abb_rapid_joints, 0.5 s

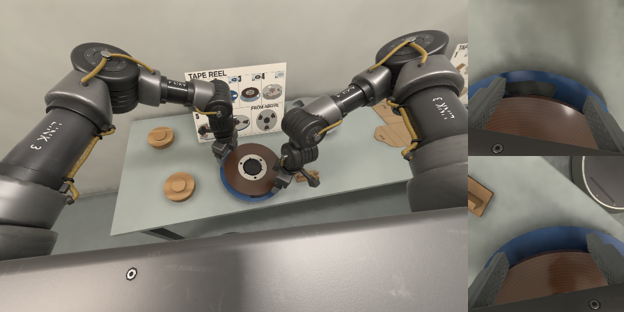R joints 93 26 -123 134 -65 -23 139, 357 -208 60, 6 0 -100, -81 59 -5, 90. L joints 91 -4 -116 85 -61 3 54, 492 -21 59, 1 -6 -100, 81 -58 4, 90. Torso joints 782. Base. Head -6 58. Camera 119 -8 643, 53 -6 -85, -11 -99 0
T_ROB_R: MoveAbsJ [92.8,26.1,-123.4,134.3,-64.9,-23.1,138.9], vmax, fine, tool0;
T_ROB_R: g_MoveTo 90.5;
T_ROB_L: MoveAbsJ [91.4,-4.0,-115.9,85.0,-60.6,3.0,53.9], vmax, fine, tool0;
T_ROB_L: g_MoveTo 90.3;
Set_torso [782.0];
Set_base [0.0,0.0,0.0];
Set_head [-6.1,58.0];

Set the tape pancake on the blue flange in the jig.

T_ROB_R: MoveAbsJ [92.7,28.5,-122.3,133.0,-63.1,-21.0,135.1], vmax, fine, tool0;
T_ROB_R: g_MoveTo 90.0;
T_ROB_L: MoveAbsJ [91.6,-5.3,-115.8,82.7,-61.5,6.0,52.9], vmax, fine, tool0;
T_ROB_L: g_MoveTo 89.8;
Set_base [0.2,0.0,0.0];
